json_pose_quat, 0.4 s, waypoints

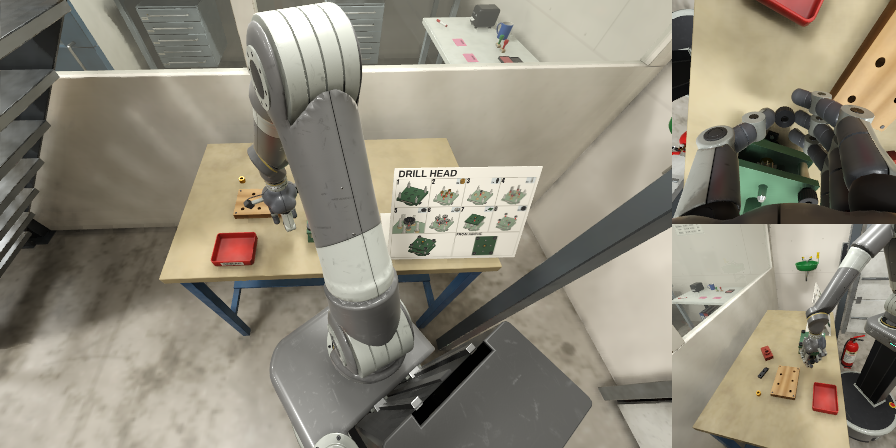R 512 -59 74, 1 -1 -100, 98 -22 1, 23, tips 0 -23 175, 30 18 177, 0 23 179, -30 18 177. Base. Head -36 55. Camera -1 114 794, 46 -34 -82, -59 -81 0
{"arm": {"position": [0.512, -0.059, 0.074], "rotation": [0.005, 0.781, 0.625, 0.001], "gripper": 0.023, "thumb": [0.000, -0.023, 0.175], "index": [0.030, 0.018, 0.177], "middle": [0.000, 0.023, 0.179], "ring": [-0.030, 0.018, 0.177]}, "base": [0.000, 0.000, 0.000], "head": [-0.629, 0.960]}

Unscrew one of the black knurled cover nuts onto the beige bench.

{"arm": {"position": [0.514, -0.057, 0.027], "rotation": [0.007, 0.799, 0.601, 0.006], "gripper": 0.008, "thumb": [0.000, -0.017, 0.173], "middle": [0.000, 0.015, 0.177]}, "base": [0.000, 0.000, -0.001]}
